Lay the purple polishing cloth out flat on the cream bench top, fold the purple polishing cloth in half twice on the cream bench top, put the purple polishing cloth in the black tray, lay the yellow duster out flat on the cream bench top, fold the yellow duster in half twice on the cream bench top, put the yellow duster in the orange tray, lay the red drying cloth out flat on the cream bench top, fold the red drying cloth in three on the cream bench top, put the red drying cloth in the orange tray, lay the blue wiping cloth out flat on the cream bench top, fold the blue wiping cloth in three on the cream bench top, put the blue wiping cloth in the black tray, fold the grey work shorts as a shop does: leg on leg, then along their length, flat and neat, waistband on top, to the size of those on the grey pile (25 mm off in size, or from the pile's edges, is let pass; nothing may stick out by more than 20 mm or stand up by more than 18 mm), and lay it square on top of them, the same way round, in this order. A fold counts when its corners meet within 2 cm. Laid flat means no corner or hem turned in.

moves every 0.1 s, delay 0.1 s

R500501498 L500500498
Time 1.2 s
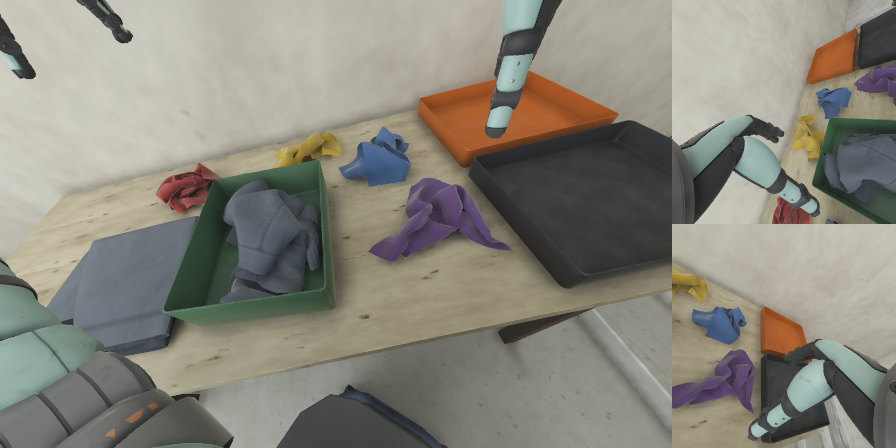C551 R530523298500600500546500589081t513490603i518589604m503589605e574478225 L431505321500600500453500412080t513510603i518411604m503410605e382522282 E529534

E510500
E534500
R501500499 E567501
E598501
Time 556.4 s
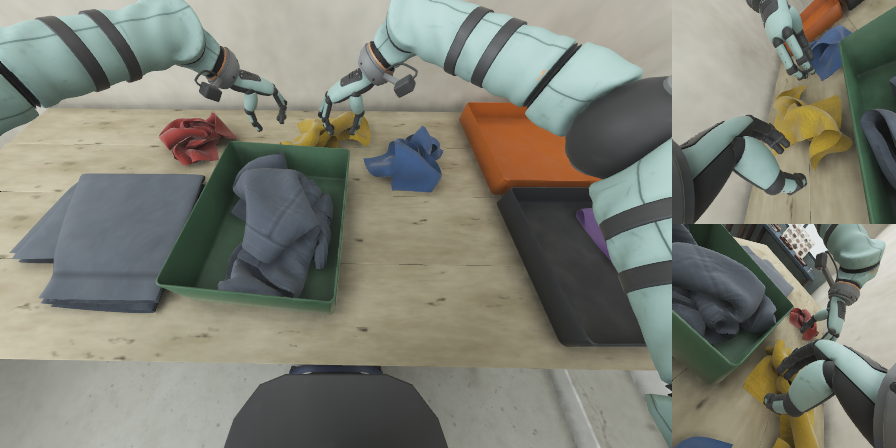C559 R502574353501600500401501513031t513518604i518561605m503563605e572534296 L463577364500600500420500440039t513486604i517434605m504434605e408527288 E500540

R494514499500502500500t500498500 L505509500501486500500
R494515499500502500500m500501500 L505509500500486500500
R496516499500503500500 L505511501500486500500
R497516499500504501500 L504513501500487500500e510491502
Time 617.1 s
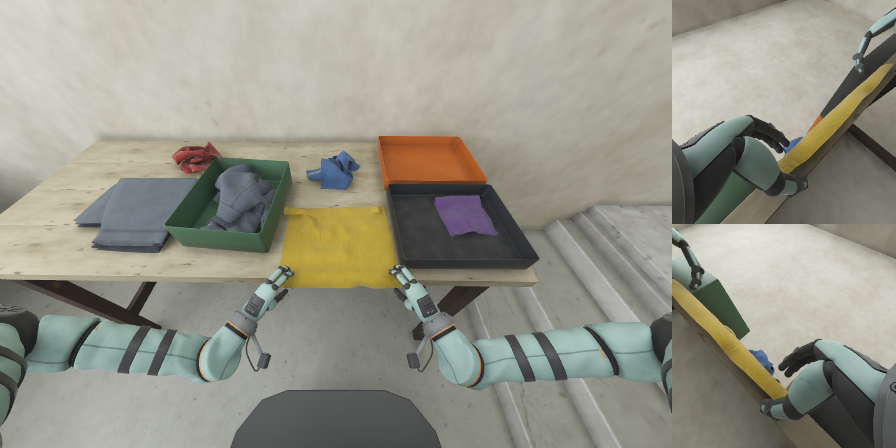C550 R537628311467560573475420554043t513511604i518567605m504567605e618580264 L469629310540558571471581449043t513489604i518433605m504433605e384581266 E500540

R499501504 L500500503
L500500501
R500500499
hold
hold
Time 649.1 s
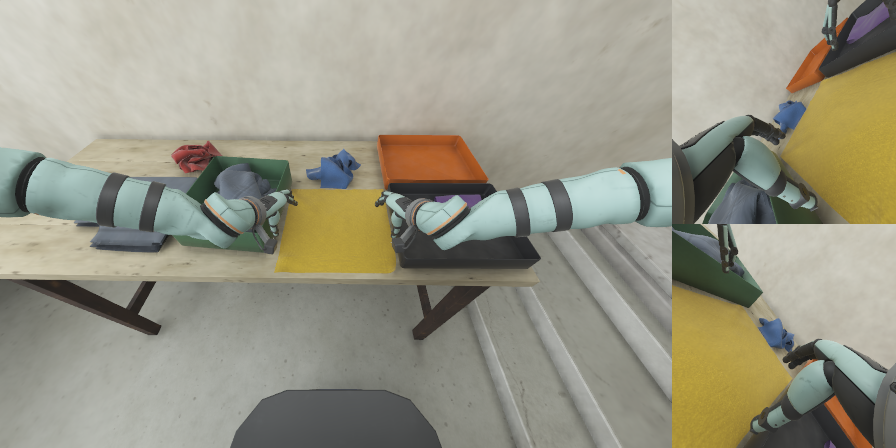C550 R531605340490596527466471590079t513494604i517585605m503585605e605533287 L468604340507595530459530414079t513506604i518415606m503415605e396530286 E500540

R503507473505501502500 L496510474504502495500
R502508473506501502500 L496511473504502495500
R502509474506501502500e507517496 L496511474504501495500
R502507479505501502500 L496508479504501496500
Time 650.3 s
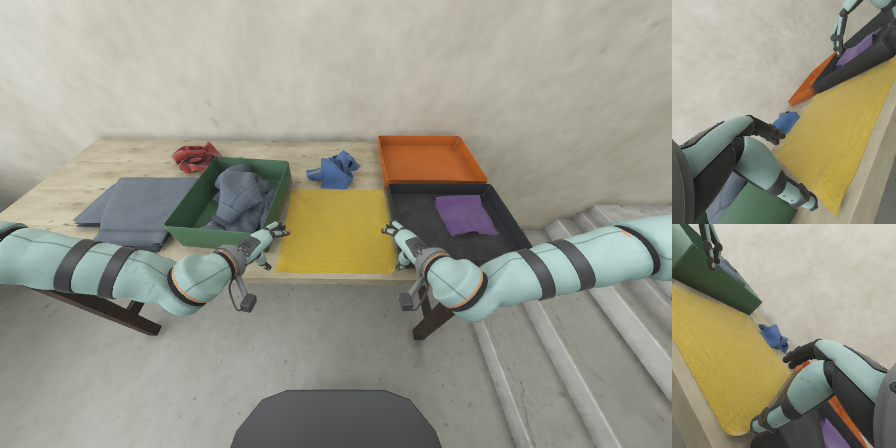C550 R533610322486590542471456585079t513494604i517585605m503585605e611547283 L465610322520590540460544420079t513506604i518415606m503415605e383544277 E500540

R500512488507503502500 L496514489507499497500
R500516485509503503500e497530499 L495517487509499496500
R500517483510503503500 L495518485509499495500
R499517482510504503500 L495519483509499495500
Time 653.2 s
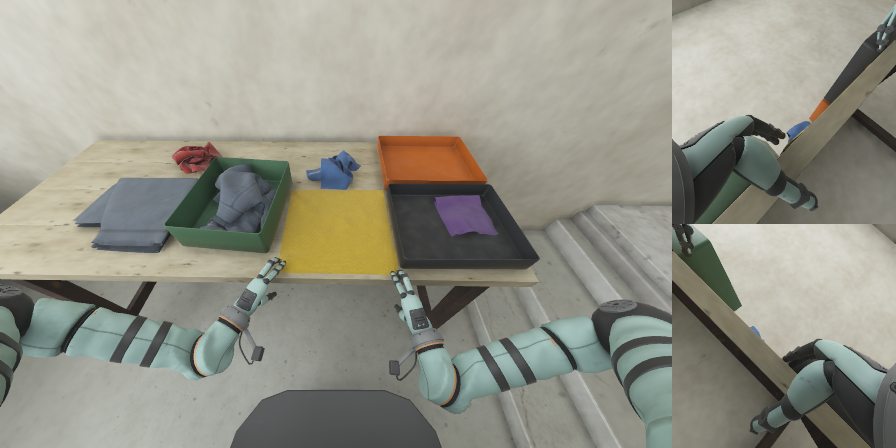C550 R538635307486564576489423563080t513494604i518586605m503586605e609587271 L462631313532564569473577442079t513506604i518415606m503414605e384575270 E500540

R500502500i500497500m500498500
Ri500497501m500498501
hold
Ri499497501
Rm500497500
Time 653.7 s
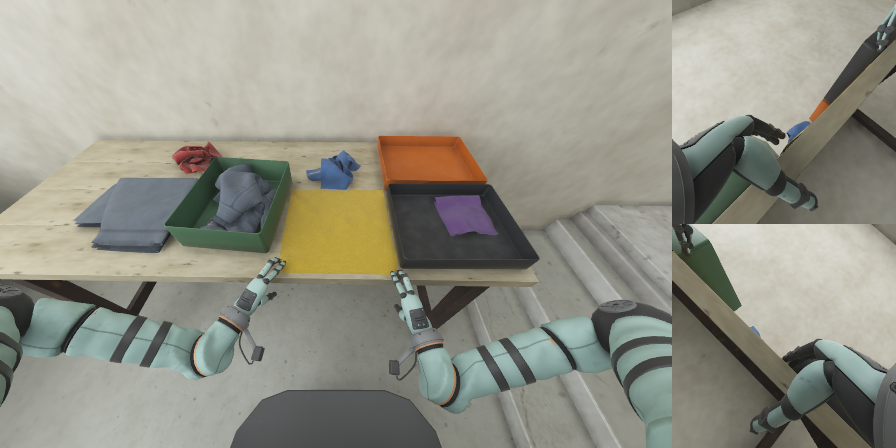C550 R538635308486564576489423563080t513494604i518586605m503586605e609587271 L462631313532564570473577442079t513506604i518415606m503414605e384575270 E500540

Ri499496500
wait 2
R500496501499500499500i500497500
R500491502498500499500i500497499
R498491506m500501500
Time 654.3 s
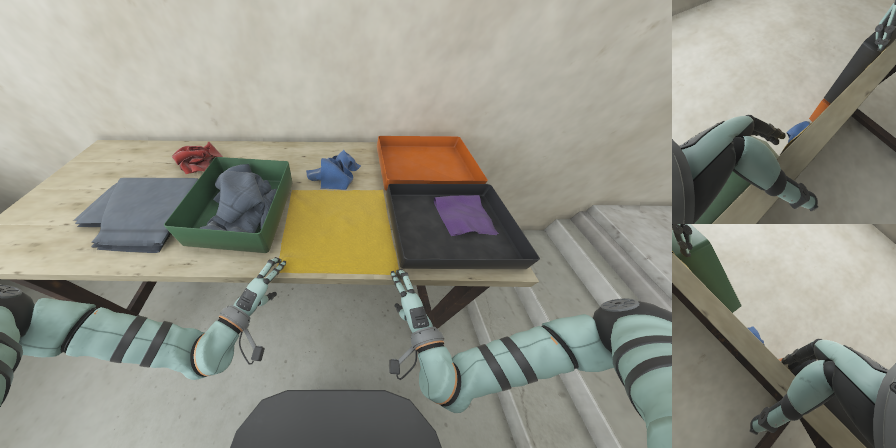C550 R538634308487565575488424563076t513494604i517581607m503584605e609587271 L462631313532564569473577442079t513506604i518415606m503414605e384575270 E500540

R496493509i500504499
R496495511
R496496510m500501500
R497497506
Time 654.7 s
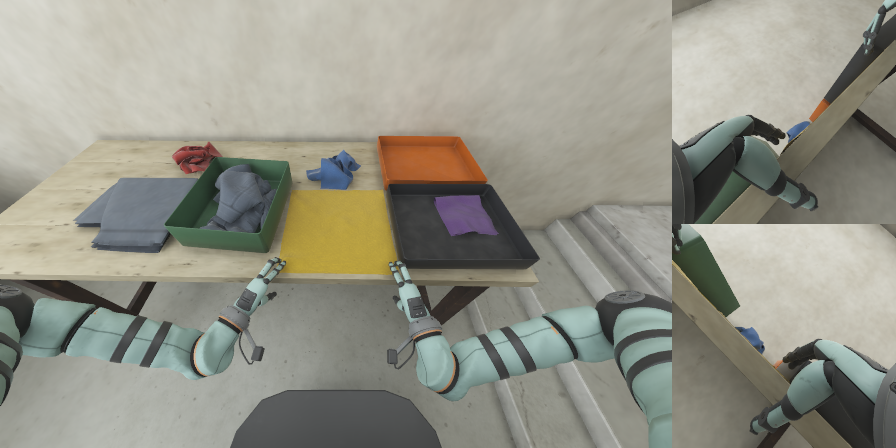C550 R537631312487565575488424564079t513494604i517585606m503585605e609584273 L462631313532564570473577442079t513506604i518415606m503414605e384575270 E500540

R499499501
hold
hold
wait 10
R499505501e497500503 L501503501
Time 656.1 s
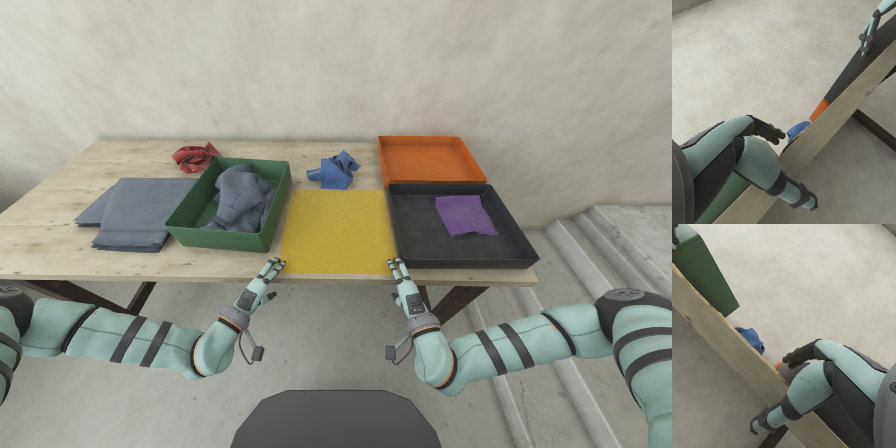C550 R536630313487565575488424564079t513494604i517585606m503585605e609584274 L462631313532564569473577442079t513506604i518415606m503414605e384575270 E500540

R499509502 L501506503
R499510502 L501507504500499500500
R499510501501500500500 L501506503
R500509500 L501507500
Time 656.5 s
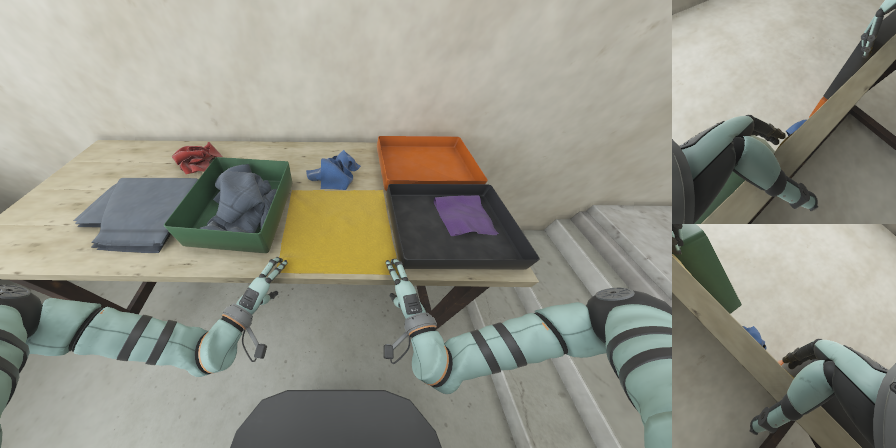C550 R536633314487565575488424564079t513494604i517585606m503585605e608585274 L463633315532564570473577442079t513506604i518415606m503414605e385577271 E500540

R500507499 L500507499
R500504499
L500502500
L500502500i500501500m500501500
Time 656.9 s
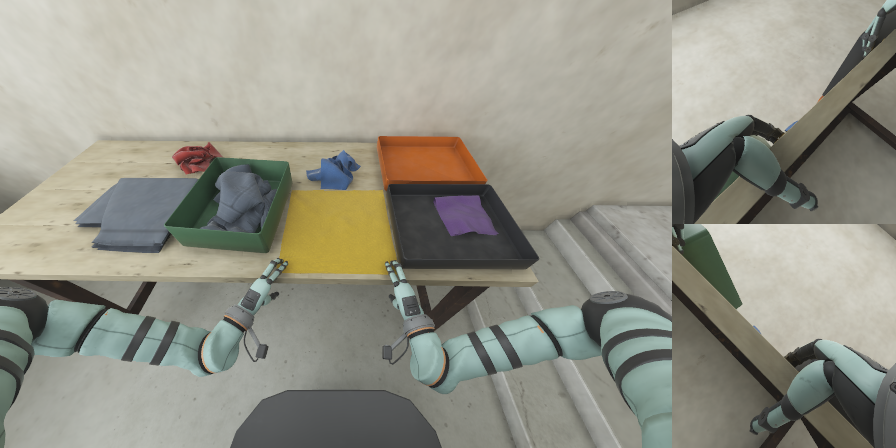C550 R536635314487564576488423563080t513494604i517586605m503586605e607587274 L463635315532564570473577442080t513506604i518414605m503414605e386578271 E500540

Ri501498500m500498500
Li500502500m500502500
hold
Ri500497500 Li500503500
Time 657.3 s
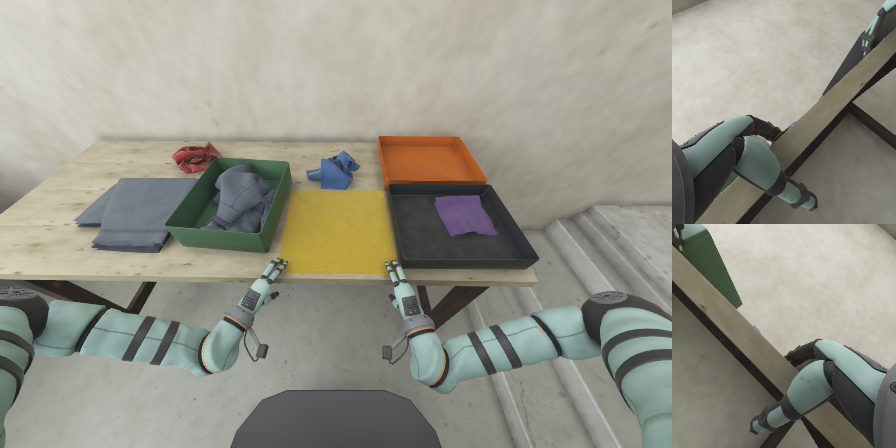C550 R536636314487564576488423563080t513494604i518587605m503586605e607587274 L463635315532564570473577442080t513506604i518413605m503414605e386578271 E500540

Ri500497501 Li500503501
Rm500497501 Lm500503501
Ri500497501 Li500503501
hold
Ri500497501 Li500503501
Ri500496501
Li500504501
Rm501497500 Lm501503500
R500502498 L500502498
R500501496m501497500 L500502496m500504500
R500501494 L500501494m500504501
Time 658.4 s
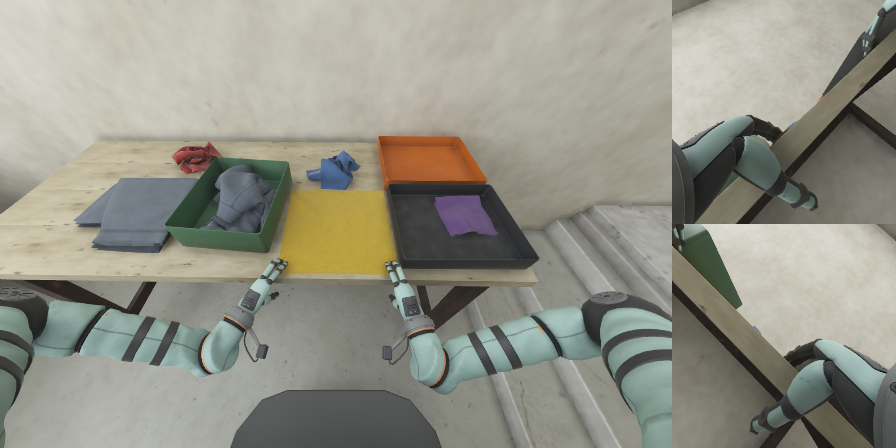C550 R535635314487564576488423563079t513494604i518586605m504586605e607587274 L463635315532564570473577442079t513506604i518414605m504414605e386578271 E500540

R500502492m500497501 L500501492
R500502492499500499500i500496502 L500502491
R500501492 L500502491i500503501
R500501492499500500500m499496500 L500502491500501500500
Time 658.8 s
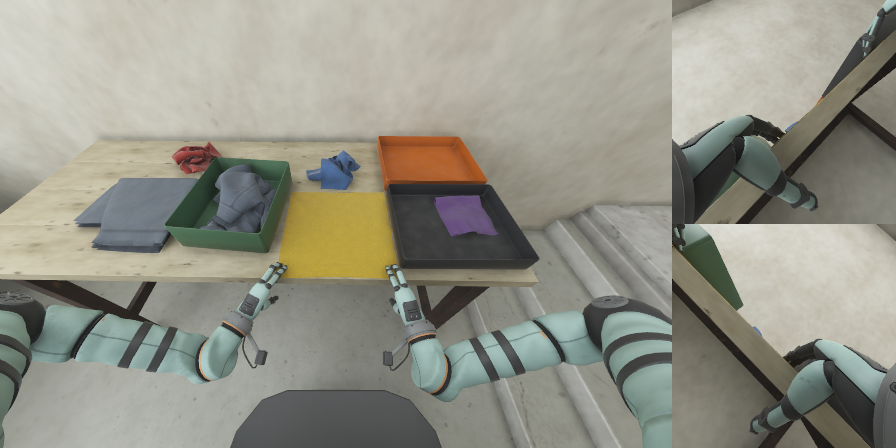C550 R535635311487564575488424563079t513494604i518586605m504586606e607588273 L463635312532564570473577442079t513506604i518415605m504415605e385579270 E500540

R500502492 L500501491
R500502492 L500501491
R500502492i499496501 L500502492i500503501m500503500
R500502493 L500502493
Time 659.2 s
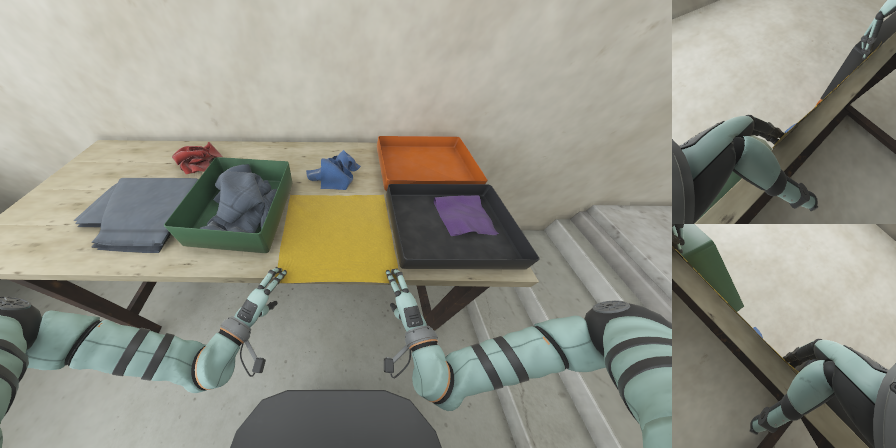C550 R535635308487565575488424564079t513494604i518585606m503585605e608589271 L463635309532564570473577442078t513506604i518415605m504415606e384580268 E500540

R500501495 L500502495
R500501497499500500500m500498500 L500501497
R500502498
Ri500497500 Lm500502500
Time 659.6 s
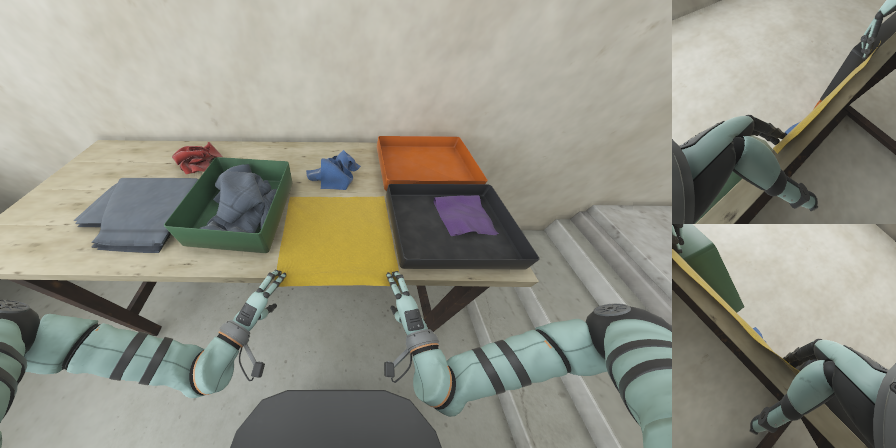C550 R535635307487565575488424564078t513494604i517585606m503584605e608589270 L463635307532564570473577442078t513506604i518415606m504416605e384580267 E500540

Ri501497500 L500502499
hold
R500498500m501498501 L500498499
R500491501 L500491500i500502500
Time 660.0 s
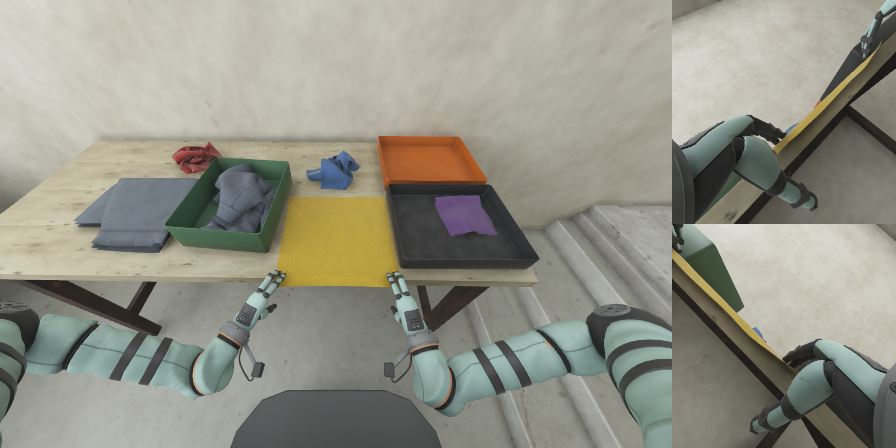C550 R535635307487565575488424564078t513494604i518584605m503585605e608589270 L463634307532564570473577442078t513506604i518415606m504415605e384580267 E500540

R500490501i500500501m501500500 L500490501m499500500
R500495500i500502500m500502499 L500495500i500498499m500498500
Ri500502499 Li500497499
hold
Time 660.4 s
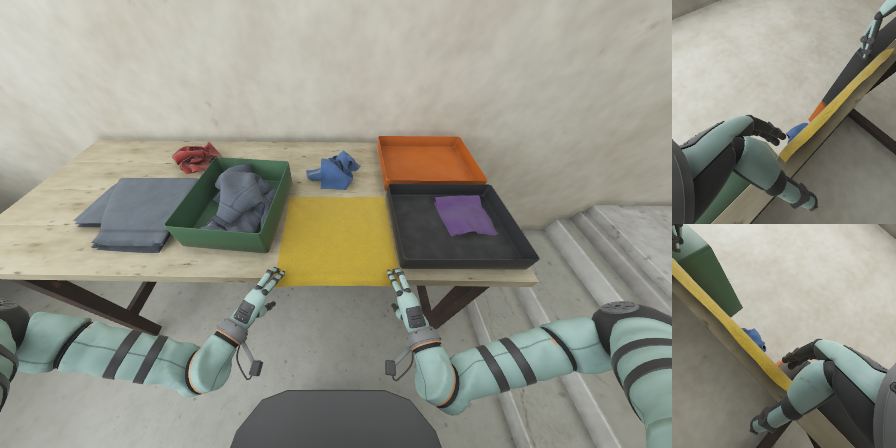C550 R535632307487565575488424564078t513494604i518584606m504584605e609588270 L463631307532564570473577442078t513506604i518417605m503416605e383578267 E500540

Li500499500
Rt500503500i500504498m500498500 Lt500497500i500503500m500501500
R501500500501497500500t500509501i500499499m500492501 L501500500t500491500i500509500m500507500
R501499501502494501500t500513500i500494499m500487500 L503499501501500499500t500487500i500512500m500512500
R501499502502493501500t500512500m500488500 L504499502502501499500t500488500i500512500m500512500
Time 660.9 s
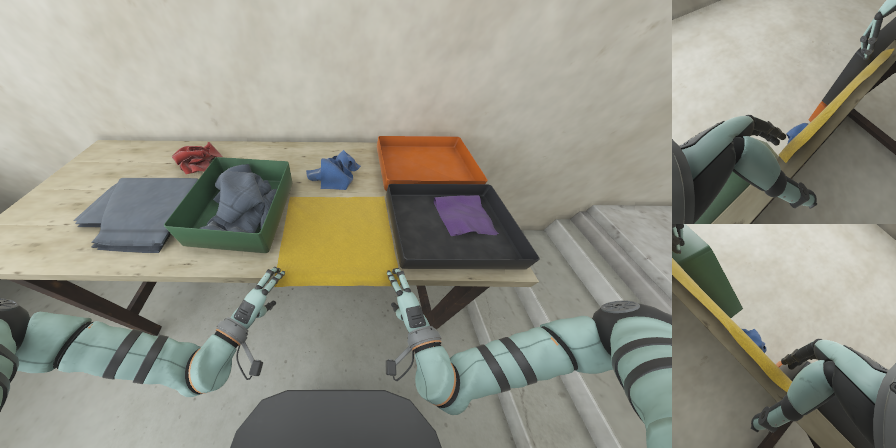C550 R535631307486565575487424564072t513497604i518581607m504582605e610587271 L463631307532564570473577442071t513503604i518420605m504417605e383578267 E500540

R501498503502493501500t500509500i500497498m500493500e503485509 L503499503503501499500t500494500i500505500m500511500
R502498503503492501500i500494499m500495500 L503498503t500495500i500505500m500505500
R502498503503492501500t500502500i500501500m500499500 L503498502502500499500i500502500m500500499
R502498502502493501500t500506499i500498500m500497499 L503498501502500499500t500493500i500505500m500500499
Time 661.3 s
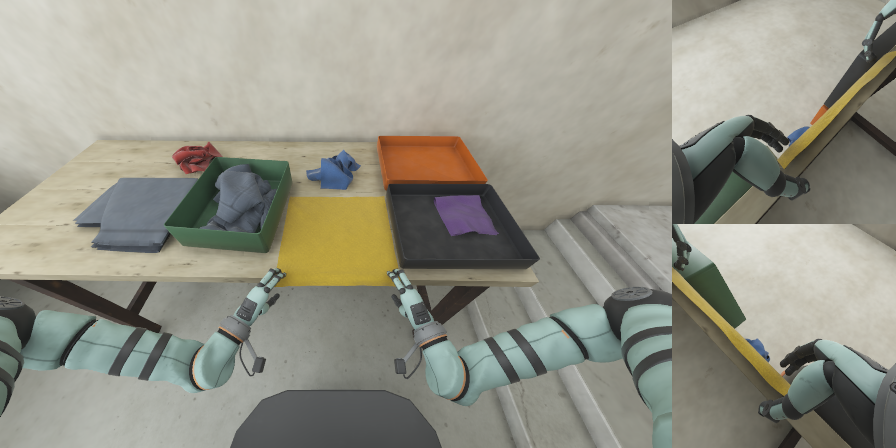C550 R536630309476562575481421559050t513510605i518574605m504570605e611581274 L464630309534561571474579444048t513492604i518430605m504431605e383579268 E500540

R501498502502493501500t500501500i500497500m500498500 L503498501502500499500t500499500i500501500
R501498506502494500500i500497500e505491500 L503497505t500496500i500503500m500503500
R501497510501496500500i500496499 L502497509501501500500t500502500i500499500m500502501
R501498507t500503500i500499500 L501498507
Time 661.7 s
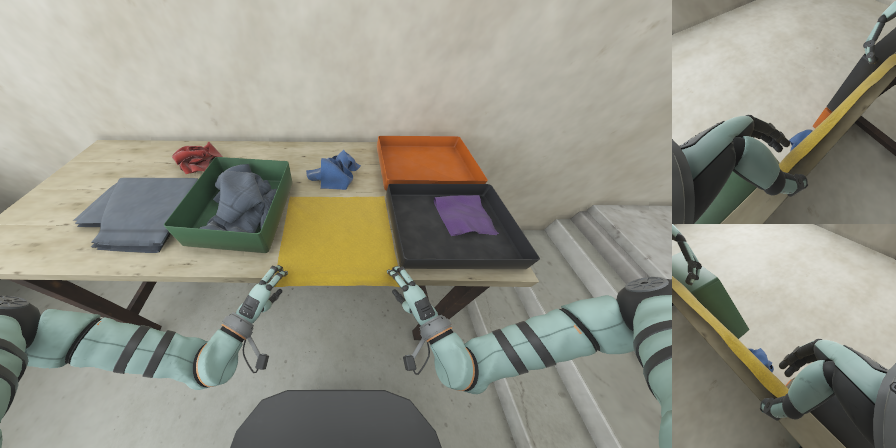C550 R536629311468559574476419554045t513512605i518571606m504568605e613576275 L466629311535559573475581447043t513488604i518433605m504431605e384579268 E500540

R500499502t500499500i500498500 Lt500502500
Rt500499500
hold
Rt500501500i500498500m500498500 Lt500498500i500502500m500502500
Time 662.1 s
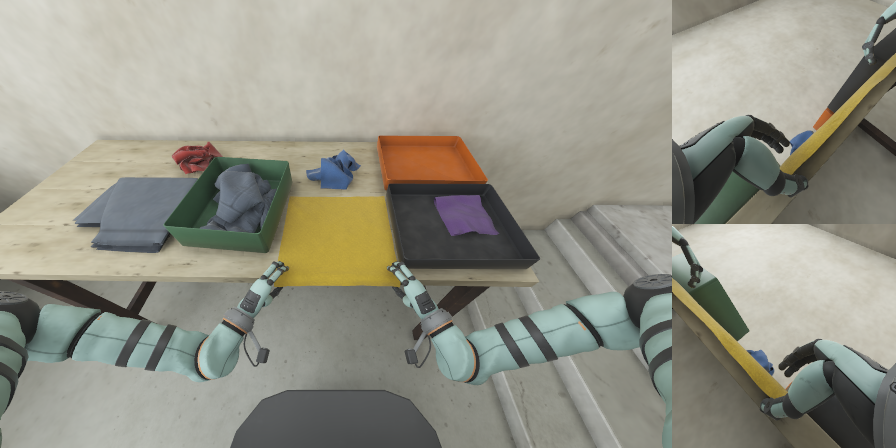C550 R536628312467559573475419554044t513511605i518568605m504567605e613575275 L466628312535559573474581447044t513489604i518432605m504432605e384578269 E500540

R500500499t500507500i500493500m500493500 L500500498t500493500i500507500m500508500e501498502
R499498498t500512500i500488500m500488500 L501497497t500488500i500512500m500512500
R499496498t500511500i500488500m500488500 L501496496t500488500i500512500m500513500
R500496498t500511500i500488500m500488500 L500497496t500489500i500512500m500511500
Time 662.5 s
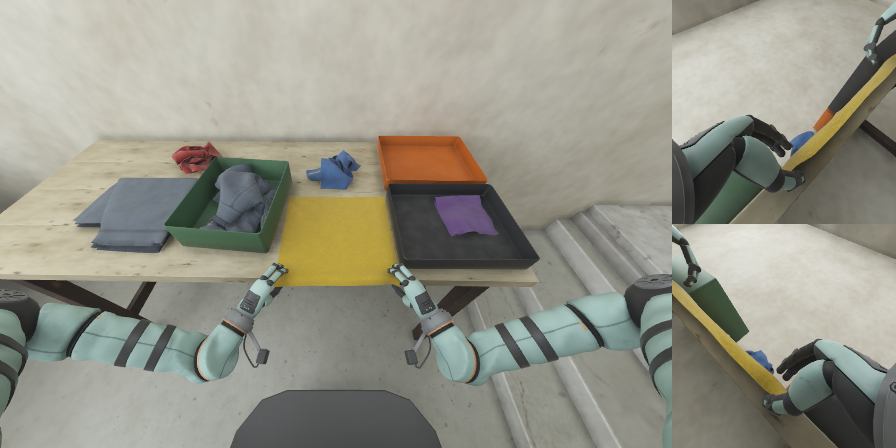C550 R536627312467559573475419554027t513519605i518559606m504558605e613575275 L466627312535559573474581447026t513481605i518441605m504442606e384578269 E500540

R500497497500501500500t500504500i500494500m500495500 L500497496t500496500i500506500m500506500
R500498497t500501499i500498499m500499499 L500497496t500497500i500504500m500504500
R500499496t500506498i500495498m500497499 L500497496i500502499m500502499
R500499495t500509497i500493498m500496499 L500498496t500495499i500505499m500503499
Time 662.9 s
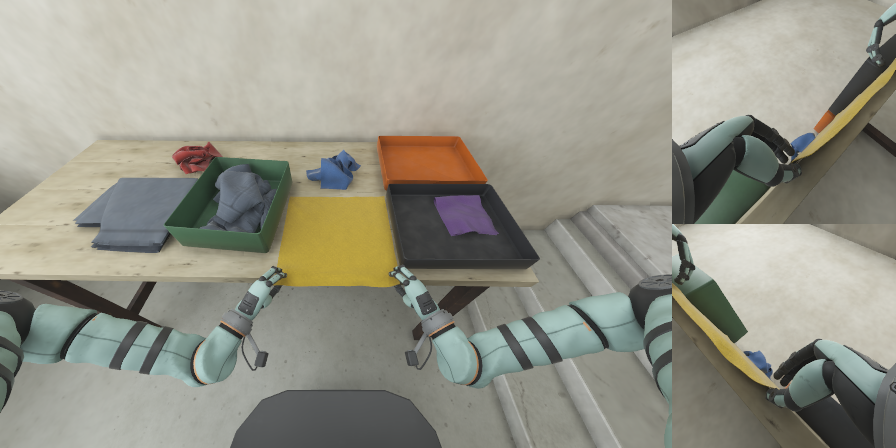C550 R536626311467559574476419554013t513525604i518551605m504551605e614574274 L466625310535559573474581447011t513474605i518450606m504450606e384577269 E500540

R500499496t500502501i500499501m500498501 L500499497t500497500i500501500m500500499
Rt500498501i500503501m500501501 L500500498t500497499i500502500m500501500
Rt500502500i500499500m500499500 Lt499500500i500498500m500499500
Rt500499500i500501500m499500500
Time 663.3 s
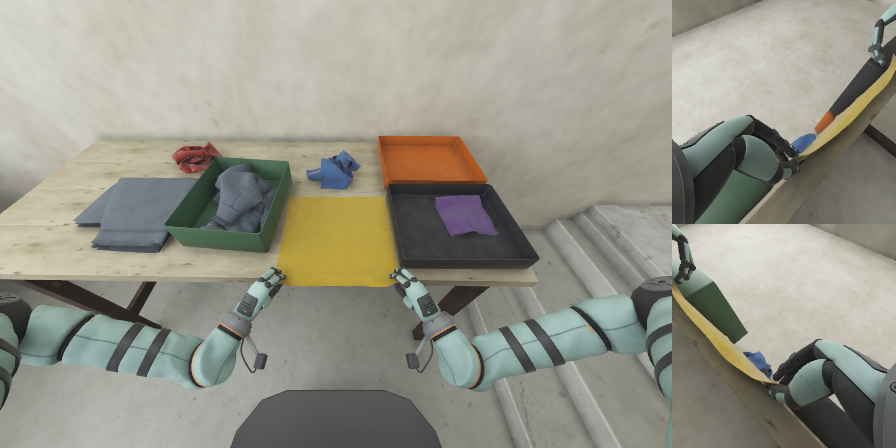C550 R536625310467559574476419554008t513529604i518549605m504549605e614574274 L466624309535559573474581447005t513470604i518453605m504452605e383577269 E500540

Rt500503499i500498499m500498499 Lt500501500
Rt500502501i500498501m500496500 Lt500497500i500504500m500504500
Ri500497501m500495500 Lt500496500i500504500
Rt500503501i500496501 L500501499500499500500i500504500m500504500
Rt500505500i500494499m500495500 Lt500496500i500504500m500504500
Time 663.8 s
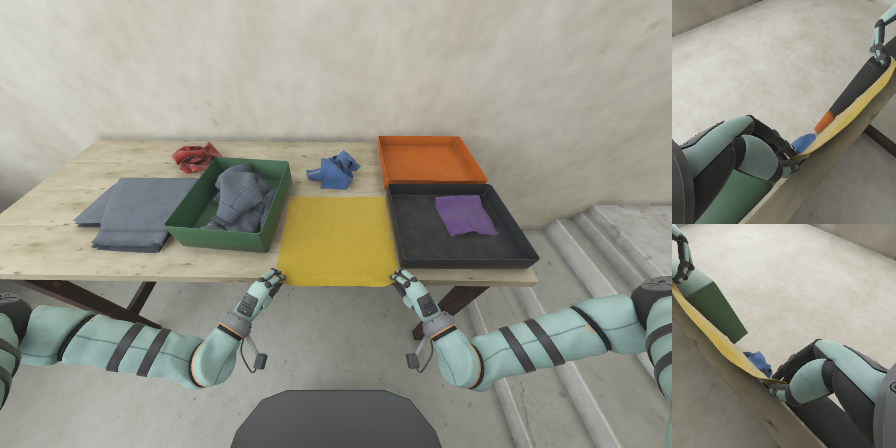C550 R536625310467559574476419554001t513532605i518546606m504545605e614574274 L466625309535559573474581447001t513468604i518454605m504455605e383577269 E500540

Rt499505500i500493498m500495500 Lt500496500i500504500m500504500
Rt500506500m500495500 Lt500496500i500505499m500505500
Rt500506499i500497499m500498499 Lt500494500i500506499m500505500
Rt501510497i499494498m500497498 Lt500496499i500503499m500501499
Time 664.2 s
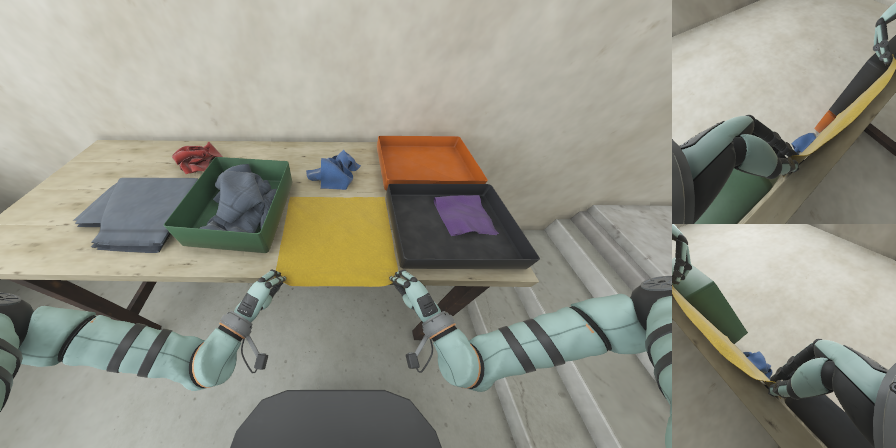C550 R536625310467559574476419554000t513533606i518543606m503541606e614574274 L466625309534559573475581447000t512468605i518456606m504458606e383577268 E500540

Rt501516495i498490496m501494497 Lt501491497i499506498m500503498
Rt501517494i498489495m501493497 Lt502486495i498509497m500505497
Lt502485494i498510496m500506497
Ri500489496 Lt502485495
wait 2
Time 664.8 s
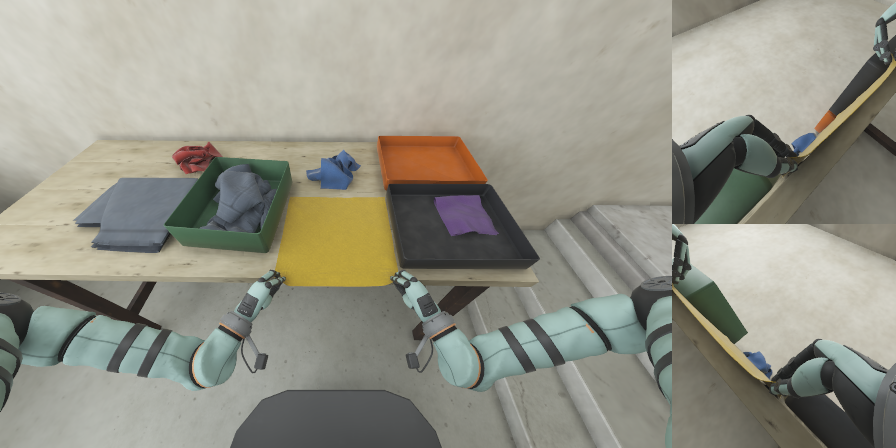C550 R536625310467559574476419554000t512534606i517543606m504541606e614574274 L466625309534559573475581447000t511466605i517457606m503459606e383577268 E500540

Li500510496
hold
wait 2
R500497501499500499500 L500496502499500500500
R500492504497499498500 L500492505498501501500
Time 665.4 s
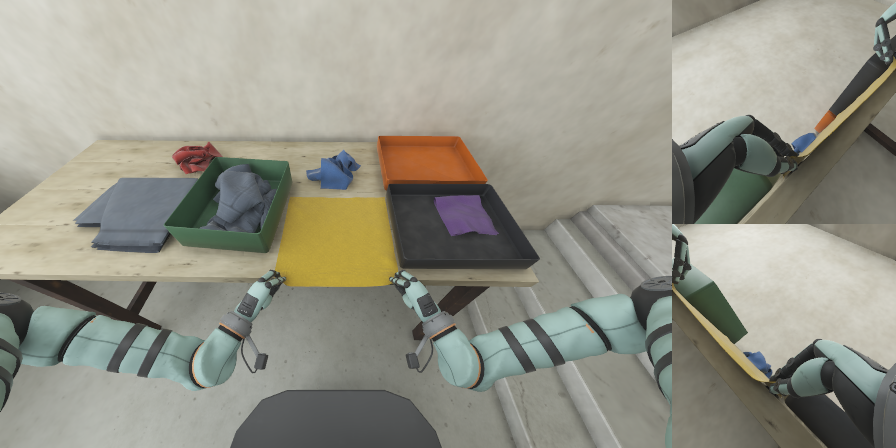C550 R536625310467559574476419554000t513534606i519541605m504541606e614574274 L466625309534559573475581447000t511466605i518457606m502459606e383577268 E500540

R500487508496499498500 L500487508496501503500
R501483510494499498500 L500484511494501503500e497475509
R502482511494499497500 L501482512493501503500
R501482511494499497500 L501482512494500503500
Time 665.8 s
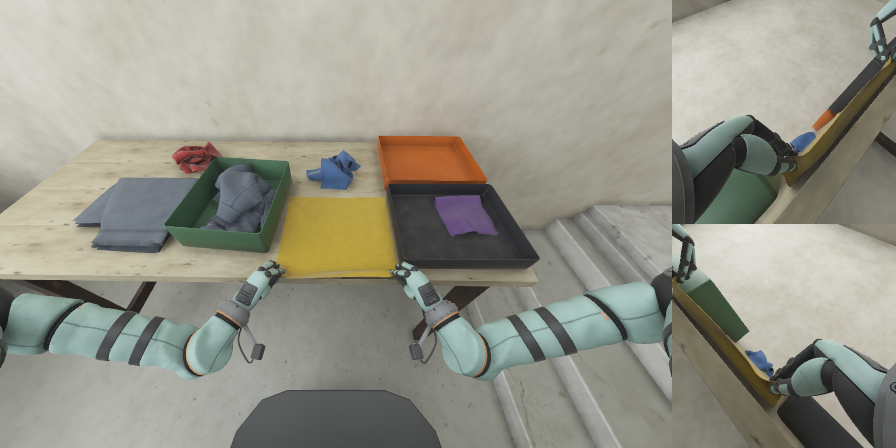C550 R536620314468565569473424559000t513534606i519541605m504540606e616566275 L466619313533564569471577442000t511466605i518457606m502459606e382570271 E500540

R501482511493498497500 L501482511494500503500
R500481512493498497500e501468503 L500482512494501503500
R499483514494500497500 L500483513494500504500
R499486516494500496500 L501485515494499504500e503475508
